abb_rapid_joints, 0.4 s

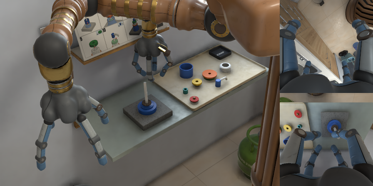R joints -26 67 -70 71 61 -100 23, 467 392 203, 0 -1 -100, 38 93 -1, 55, tips 0 -37 179, 37 0 178, 0 37 178, -37 0 178. L joints 51 92 80 119 -96 -97 -46, -65 729 400, 0 0 -100, 57 -82 0, 195, tips 0 110 179, 110 0 179, 0 -110 179, -110 0 179. Torso joints 405. Camera -844 660 1107, 79 -12 -60, -21 -97 -8
T_ROB_R: MoveAbsJ [-26.3,66.7,-70.1,71.3,61.3,-100.0,23.1], vmax, fine, tool0;
T_ROB_R: g_MoveTo 54.9;
T_ROB_R: Set_thumb [0.0,-37.2,178.6];
T_ROB_R: Set_index [37.0,-0.3,178.4];
T_ROB_R: Set_middle [-0.3,37.3,178.1];
T_ROB_R: Set_ring [-37.3,0.0,178.3];
T_ROB_L: MoveAbsJ [51.1,92.5,80.4,118.8,-96.4,-97.1,-45.7], vmax, fine, tool0;
T_ROB_L: g_MoveTo 195.4;
T_ROB_L: Set_thumb [0.0,109.8,178.8];
T_ROB_L: Set_index [109.8,0.0,178.8];
T_ROB_L: Set_middle [0.0,-109.9,178.8];
T_ROB_L: Set_ring [-109.8,0.0,178.8];
Set_torso [405.0];

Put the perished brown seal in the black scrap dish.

T_ROB_R: MoveAbsJ [-32.0,68.3,-70.0,65.2,61.6,-97.4,23.4], vmax, fine, tool0;
T_ROB_R: g_MoveTo 56.8;
T_ROB_R: Set_thumb [0.0,-38.0,178.8];
T_ROB_R: Set_index [38.1,-0.3,179.0];
T_ROB_R: Set_middle [-0.3,38.1,178.5];
T_ROB_R: Set_ring [-38.4,0.0,178.7];
T_ROB_L: MoveAbsJ [51.0,92.5,80.3,119.0,-96.5,-97.1,-45.8], vmax, fine, tool0;
